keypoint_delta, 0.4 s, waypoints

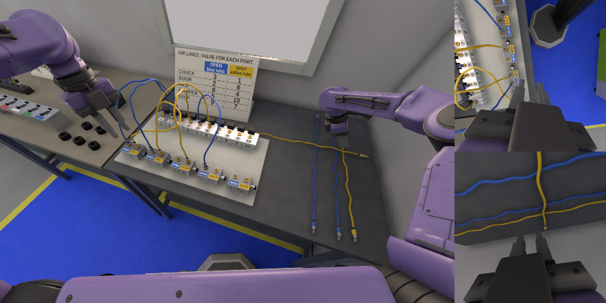R 469 522 437, 52 83 -22, 38 1 93, 24. L -297 333 324, 18 97 -13, -60 0 -80, 24. Base. Camera 1486, 0 80 60, 100 0 0

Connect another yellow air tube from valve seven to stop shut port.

R561549510543473508533471512 L499485486474506523474506509 B500500500
